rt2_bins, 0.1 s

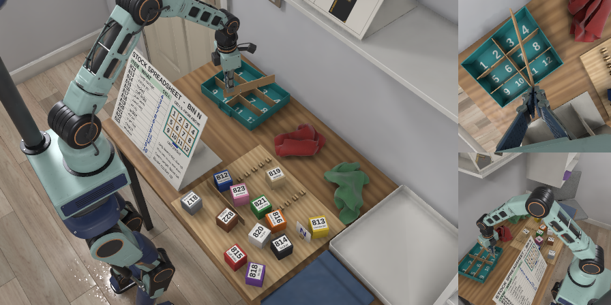R 574 84 942, 0 0 -100, -23 -97 0, 2. Base. Camera -92 -991 2251, 31 51 -80, 83 -56 -4

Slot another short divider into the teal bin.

0 128 141 128 127 128 141 255 128 128 128
